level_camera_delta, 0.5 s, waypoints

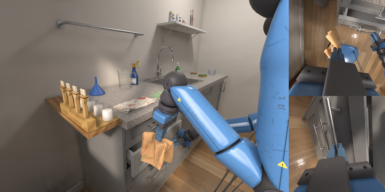R 169 546 714, -72 65 26, -50 -74 45, 12. L 62 307 445, -16 98 14, 67 0 75, 3. Base. Camera 1199, 0 31 95, 100 -1 0

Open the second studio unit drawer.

R507505498500500499488 L500500500500500499497 B500500500
